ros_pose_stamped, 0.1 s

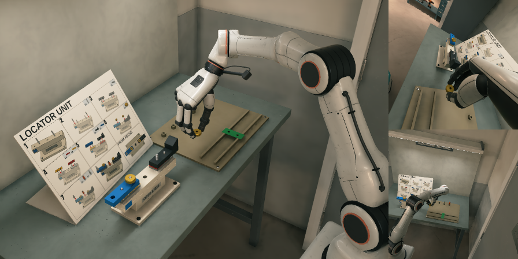R 662 -88 106, -1 0 -100, 26 96 0, 17, tips 21 48 176, 35 90 178, 9 82 177, -14 61 80, -31 59 72. Camera -33 748 882, 52 -62 -58, -76 -65 0
pose: {position: {x: 0.6619, y: -0.0876, z: 0.1063}, orientation: {x: -0.134, y: -0.991, z: 0.000, w: 0.003}}
gripper: {position: 0.0172}
thumb: {thumb_x: 0.0208, thumb_y: 0.0479, thumb_z: 0.1760}
index: {index_x: 0.0347, index_y: 0.0902, index_z: 0.1782}
middle: {middle_x: 0.0086, middle_y: 0.0825, middle_z: 0.1771}
ring: {ring_x: -0.0140, ring_y: 0.0608, ring_z: 0.0798}
little: {little_x: -0.0311, little_y: 0.0593, little_z: 0.0722}

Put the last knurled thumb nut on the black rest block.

pose: {position: {x: 0.6618, y: -0.0575, z: 0.1420}, orientation: {x: -0.202, y: -0.979, z: -0.001, w: -0.003}}
gripper: {position: 0.0023}
thumb: {thumb_x: 0.0233, thumb_y: 0.0698, thumb_z: 0.1688}
index: {index_x: 0.0322, index_y: 0.0769, index_z: 0.1742}
middle: {middle_x: 0.0082, middle_y: 0.0743, middle_z: 0.1733}
ring: {ring_x: -0.0142, ring_y: 0.0609, ring_z: 0.0796}
little: {little_x: -0.0304, little_y: 0.0589, little_z: 0.0726}
